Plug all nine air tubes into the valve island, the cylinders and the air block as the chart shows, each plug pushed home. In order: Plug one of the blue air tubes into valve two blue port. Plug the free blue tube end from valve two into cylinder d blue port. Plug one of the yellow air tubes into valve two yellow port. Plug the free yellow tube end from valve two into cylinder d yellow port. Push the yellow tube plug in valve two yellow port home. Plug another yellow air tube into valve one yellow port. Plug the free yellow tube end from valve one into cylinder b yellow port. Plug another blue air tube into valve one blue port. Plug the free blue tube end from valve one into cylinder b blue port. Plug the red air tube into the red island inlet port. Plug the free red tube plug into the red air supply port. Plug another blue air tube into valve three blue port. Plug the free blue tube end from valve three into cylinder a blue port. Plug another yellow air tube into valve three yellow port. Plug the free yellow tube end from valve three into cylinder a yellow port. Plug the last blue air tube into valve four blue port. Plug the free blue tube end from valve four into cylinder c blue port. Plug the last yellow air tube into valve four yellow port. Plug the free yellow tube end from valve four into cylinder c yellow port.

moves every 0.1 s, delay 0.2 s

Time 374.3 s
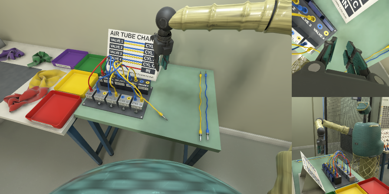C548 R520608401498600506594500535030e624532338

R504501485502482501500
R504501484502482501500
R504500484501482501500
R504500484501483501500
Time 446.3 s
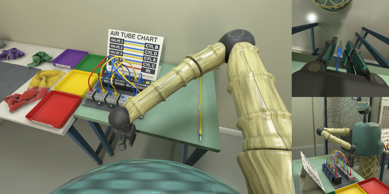C548 R479662321503600509405500532027e579561363

hold
hold
hold
R500500500500500500528
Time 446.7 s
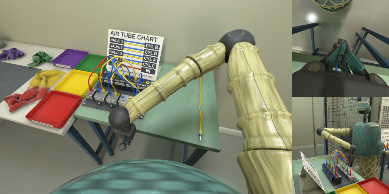C548 R479662321503600509405500532000e580561363

hold
hold
hold
hold
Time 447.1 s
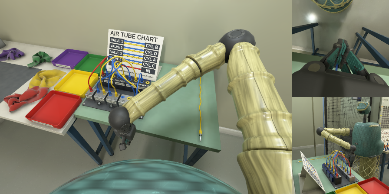C548 R479662321503600509405500532000e580561363

hold
hold
hold
hold
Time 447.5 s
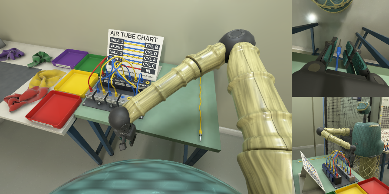C548 R479662321503600509405500532028e580561363

hold
hold
hold
hold
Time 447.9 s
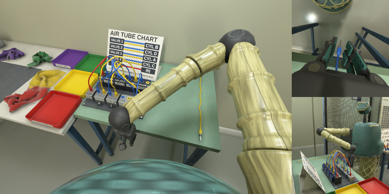C548 R479662321503600509405500532028e580561363

R500501500
R500503501
R500504502
R500505502
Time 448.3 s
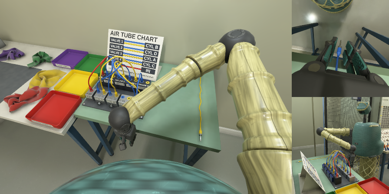C548 R479662321503600509405500532028e580561363

R501505502
R501505501
hold
R500501500
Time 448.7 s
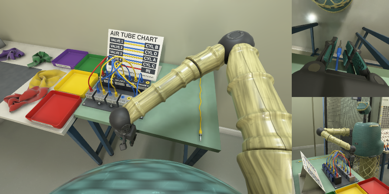C548 R480664322503600509405500532028e580563363

hold
hold
R500500500500500500472
hold
hold
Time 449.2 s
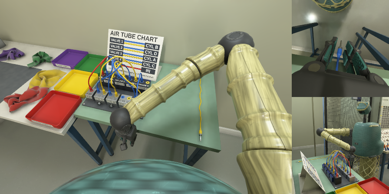C548 R480665322503600509405500532028e580563363

hold
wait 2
R500497499499500500500
R500492498
R500485498498500501500
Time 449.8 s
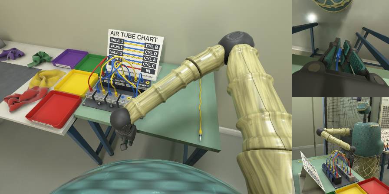C548 R480665322503600509405500532013e580563363

R499479497498500501500e509490497
R499473498497500501500
R500469499497500500500
R499465502497500501500
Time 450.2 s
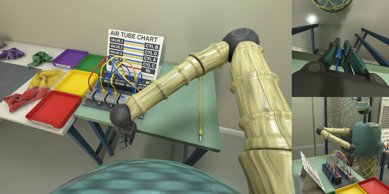C548 R480659321502600506405499533013e582559362

R497465504497501501500e512483495
R497465506
R497466506498501500500
R496467505
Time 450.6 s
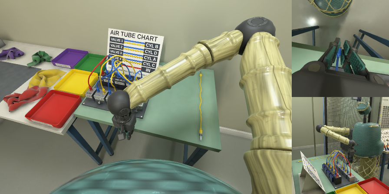C548 R479644322500600502406499533013e587551360

R495469505499501500500e504485495
R495470506500501500500
R495470507500502500500
R495467508500502500500
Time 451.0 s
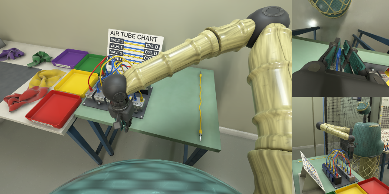C548 R478629324500600500406500534013e590543357

R496466511500502500500
R496467513500502500500e503486495
R495469514500502500500
R493472516500503500500
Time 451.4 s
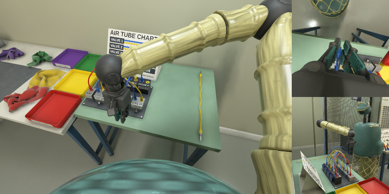C548 R476615328500600500407500537013e591534354

R492475518501504499500
R489479522503504498500
R487483525505504498500
R485487526507504497500
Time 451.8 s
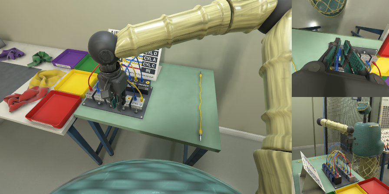C548 R473603335500600500409500541013e591529353

R485490527508504496500
R486495527510503495500e476487499
R490501527511503494500
R494514522511502494500
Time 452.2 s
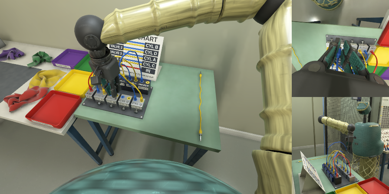C548 R467597346505600508411500546013e583522352

R496524516511501495500
R497531511511500495500
R497532509510500495500
R498532508510500494500
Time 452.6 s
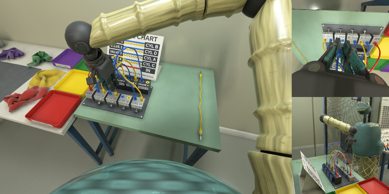C548 R464601356514596523413500550013e573519352

R500532508510500494500e475505505
R503531510510500495500
R505528514509500496500
R505520517507500497500
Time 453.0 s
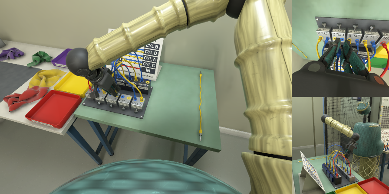C548 R463615361522590537413501550013e562520354

R505513518504500498500
R503509512
R502507505
R500504501
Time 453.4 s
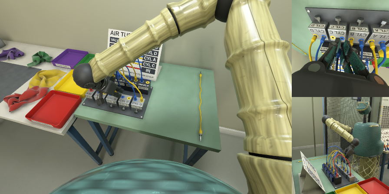C548 R465625368527585546414500550013e557523355

hold
hold
hold
hold
